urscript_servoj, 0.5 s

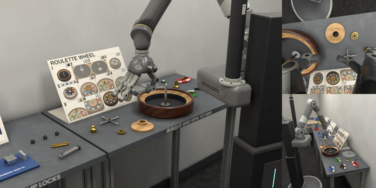R joints -35 25 14 126 -22 34 -47, 351 320 138, 2 1 -100, -14 99 0, 44, tips 0 -35 158, 30 119 162, 0 32 160, -30 119 162. Torso joints 873. Base. Camera -1041 952 701, 85 -39 -35, -41 -91 0
servoj([-0.6162, 0.4365, 0.2509, 2.1913, -0.3922, 0.6020, -0.8148])
rq_move(181)
set_thumb([0.000, -0.035, 0.158])
set_index([0.030, 0.119, 0.162])
set_middle([0.000, 0.032, 0.160])
set_ring([-0.030, 0.119, 0.162])
set_torso([0.873])
set_base([0.000, 0.000, 0.0000])

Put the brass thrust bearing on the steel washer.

servoj([-0.7580, 0.6806, 0.3560, 2.0192, -0.6279, 0.5990, -1.1169])
set_index([0.030, 0.122, 0.159])
set_middle([0.000, 0.033, 0.160])
set_ring([-0.030, 0.122, 0.159])
set_base([0.000, 0.000, 0.0001])
